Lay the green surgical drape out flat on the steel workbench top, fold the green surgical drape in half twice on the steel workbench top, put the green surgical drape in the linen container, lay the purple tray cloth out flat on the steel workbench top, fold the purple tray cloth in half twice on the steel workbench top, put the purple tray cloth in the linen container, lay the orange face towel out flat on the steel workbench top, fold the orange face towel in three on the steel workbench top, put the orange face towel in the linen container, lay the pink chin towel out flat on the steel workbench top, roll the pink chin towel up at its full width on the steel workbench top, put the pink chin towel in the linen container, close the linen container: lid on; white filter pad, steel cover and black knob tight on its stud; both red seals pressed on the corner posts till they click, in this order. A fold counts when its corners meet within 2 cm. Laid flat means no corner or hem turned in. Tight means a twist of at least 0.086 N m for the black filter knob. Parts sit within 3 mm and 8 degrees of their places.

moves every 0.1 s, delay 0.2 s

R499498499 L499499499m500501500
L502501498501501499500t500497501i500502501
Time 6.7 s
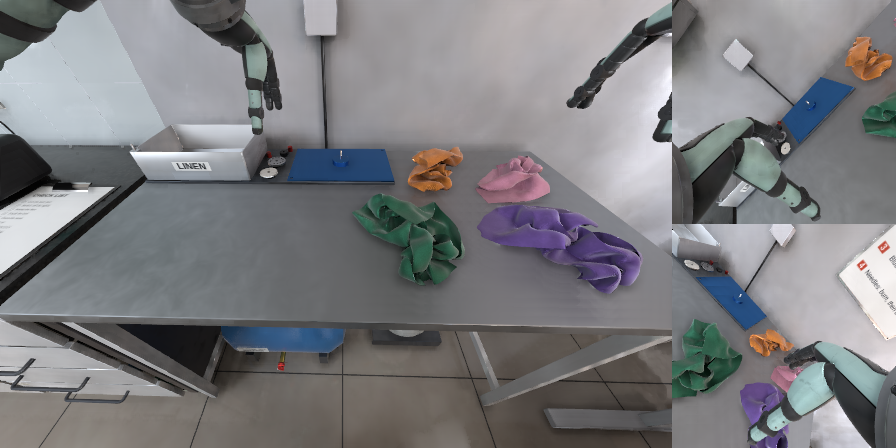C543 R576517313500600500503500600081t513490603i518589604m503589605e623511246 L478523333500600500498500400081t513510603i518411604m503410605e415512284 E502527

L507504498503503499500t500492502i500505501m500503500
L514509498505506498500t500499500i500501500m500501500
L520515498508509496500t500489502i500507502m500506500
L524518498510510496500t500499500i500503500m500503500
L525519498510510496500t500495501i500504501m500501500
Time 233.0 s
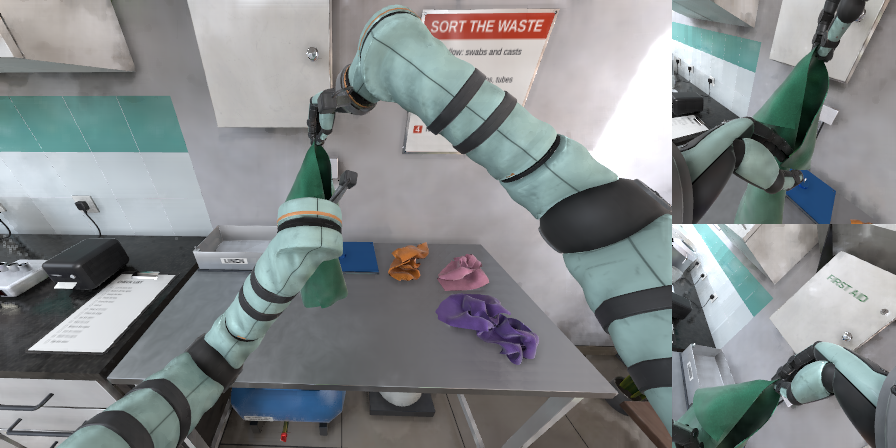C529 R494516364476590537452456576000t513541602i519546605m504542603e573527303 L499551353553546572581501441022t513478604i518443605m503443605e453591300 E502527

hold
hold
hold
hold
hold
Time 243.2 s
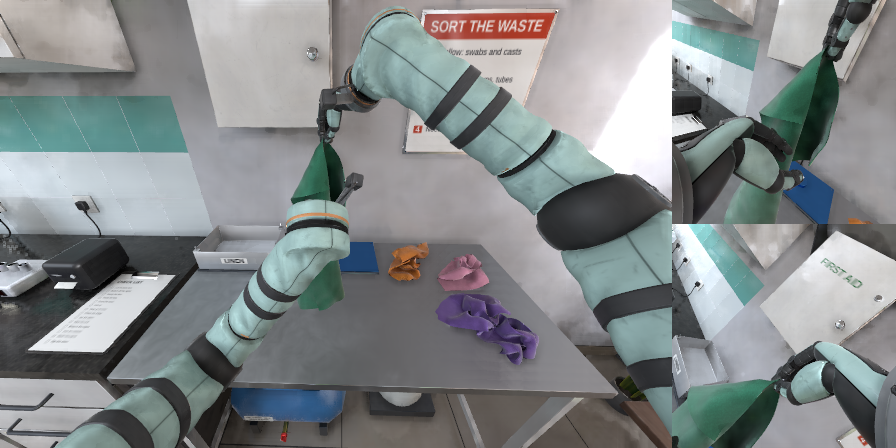C529 R499516370481591537460458582000t513541602i519546605m504542603e572526303 L501552354553546572580500441022t513478604i518443605m503443605e453590300 E502527

R507498503500511500500 L495496497500504501500
R506498502500512500500 L494496498500505501500e486496503
R506499502500511500500 L494495499500506500500t500501500i500499500
R506498501500511499500 L494496499499507500500
R506498501500511499500 L494497499499507500500
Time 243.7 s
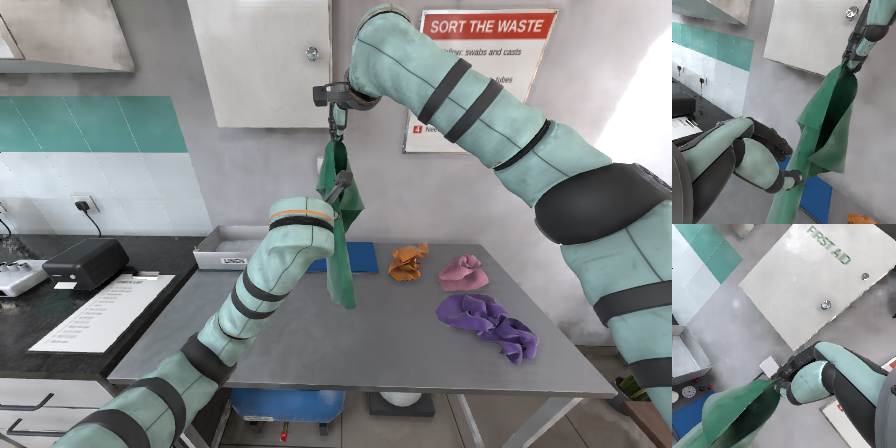C529 R504516374489591539478459589000t513541602i519546605m504542603e569523302 L499551353557546568577501436022t513478604i518443605m503443605e450591300 E501527

R506499501500511500500 L493496499499506500500
R505500501500511500500 L493496498499506501500m500499500e491501500
R505499500500511500500 L493496499500507501500e490501500
R505499500499511500500 L493496499500507500500e487500500
R504499500499511500500 L493497499500506500500
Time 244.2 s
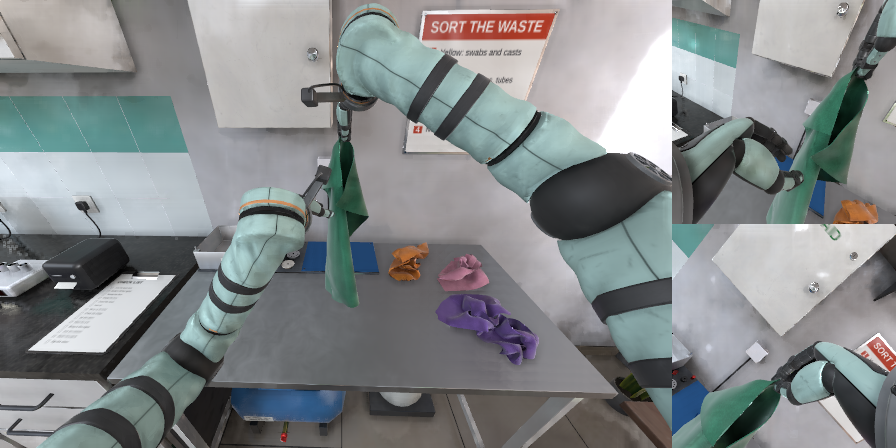C529 R508517376498592540497460592000t512541602i519546605m504542603e566520301 L495549353564548560568500427024t513479604i518443605m503443605e444590301 E502527

R503499499500511500500 L492497499499506501500t500501500i500499500
R503500499500511499500 L492496499499506501500
R503500499500511500500 L492496499500507500500
R502500499500511500500 L491497499500507500500
R501500499500511500500 L491497499499506500500
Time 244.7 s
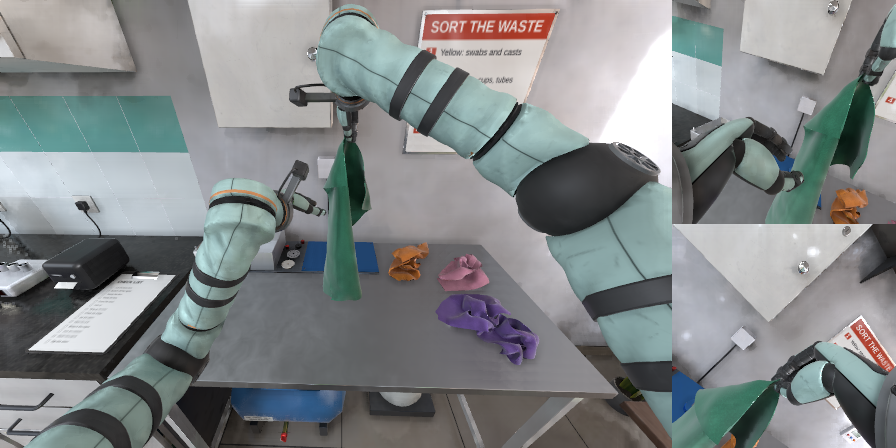C529 R511517376507592538518461590000t512541602i519546605m504542603e560518300 L491548353572549550557500418025t513480604i518442605m503442605e437590300 E502527

R500500499500508500500 L494497499499504500500
R501499498500505500500 L496498499500503501500
R501499498500503500500
hold
hold
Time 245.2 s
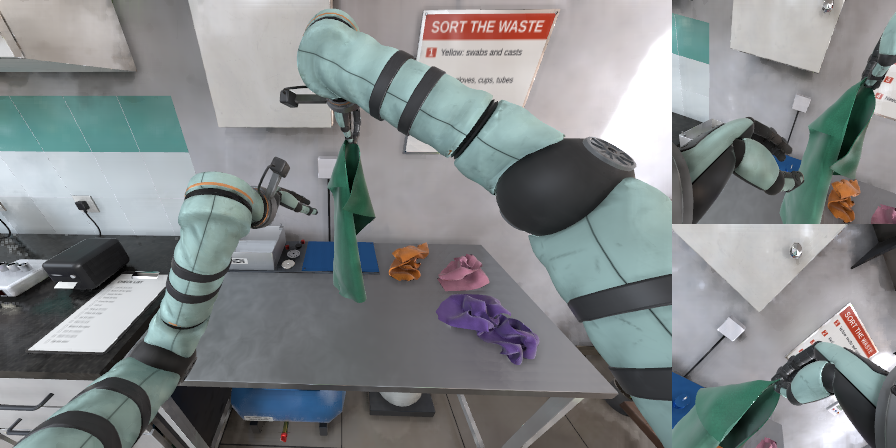C529 R511518376512592537530461587000t512541602i519546605m504542603e555517299 L488548353575550544551500414025t513480604i518442605m503442605e433590300 E502527

hold
hold
L501498499
hold
hold
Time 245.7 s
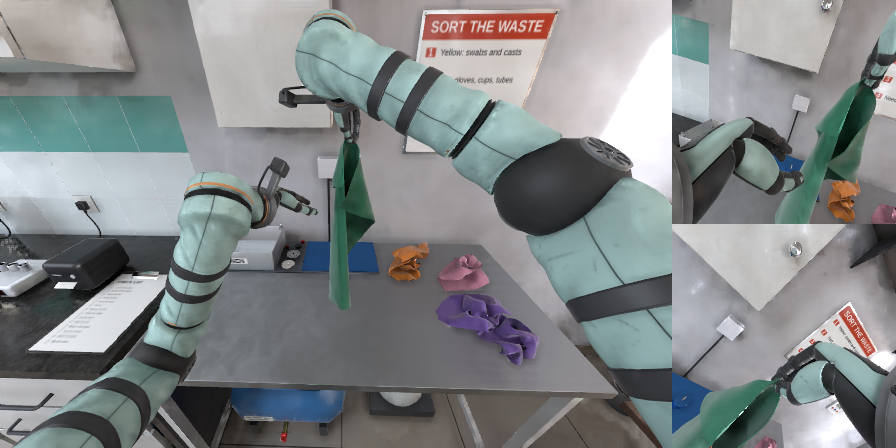C529 R511518376512592537530461587000t512541602i519546605m504542603e554517299 L488548353575550544551500414025t513480604i518442605m503442605e433590300 E502527

L501499499
hold
hold
hold
hold
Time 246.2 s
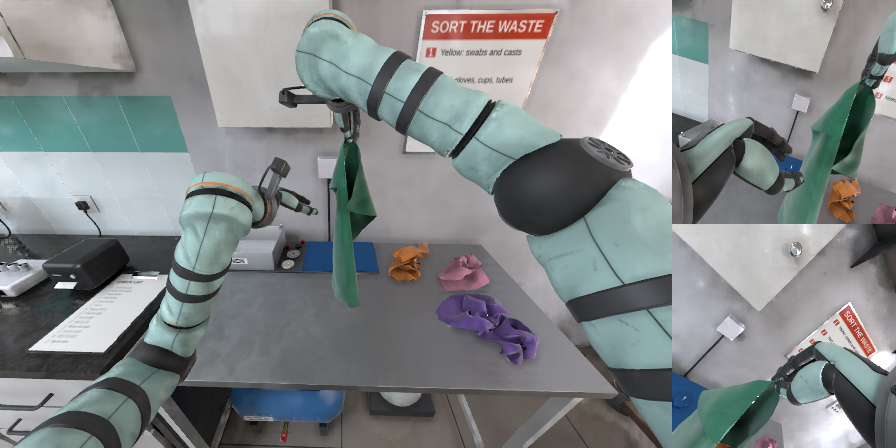C529 R511518376512592537530461587000t512541602i519546605m504542603e554517299 L488548353575550544551500414025t513480604i518442605m503442605e433590300 E502527

hold
hold
hold
hold
hold
